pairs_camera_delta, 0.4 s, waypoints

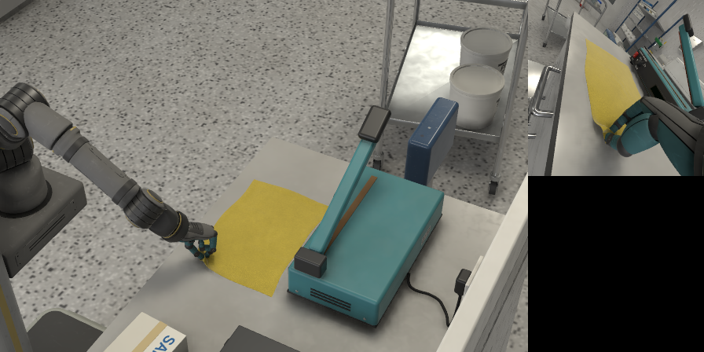R -129 169 1884, 5 74 67, 95 -24 19, 0, tips 13 34 102, 14 47 103, 5 38 53. Camera 2288, -2 -75 -67

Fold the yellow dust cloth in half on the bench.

position x=+12 y=-19 z=-9 rotation rx=-0.3 ry=-1.1 rz=+0.0 thumb thumb_x=+0 thumb_y=+3 thumb_z=-1 index index_x=+0 index_y=-2 index_z=-1 middle middle_x=+0 middle_y=+0 middle_z=+0
